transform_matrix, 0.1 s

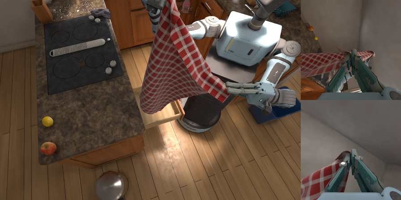R 487 -331 1676, 66 56 50, 36 -82 44, 2. L 522 -35 1446, 37 -91 18, -15 13 98, 2. Camera 923 -159 1970, -39 -20 -90, -45 89 0
right matrix: -0.656 0.364 0.662 0.487 0.105 -0.824 0.557 -0.331 0.748 0.435 0.502 1.676; gripper: 0.002
left matrix: 0.916 -0.151 0.372 0.522 0.392 0.129 -0.911 -0.035 0.089 0.980 0.177 1.446; gripper: 0.002

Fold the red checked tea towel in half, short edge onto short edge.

right matrix: -0.657 0.364 0.660 0.487 0.106 -0.823 0.559 -0.331 0.747 0.437 0.502 1.678; gripper: 0.000
left matrix: 0.916 -0.150 0.372 0.522 0.391 0.129 -0.911 -0.035 0.088 0.980 0.176 1.449; gripper: 0.000
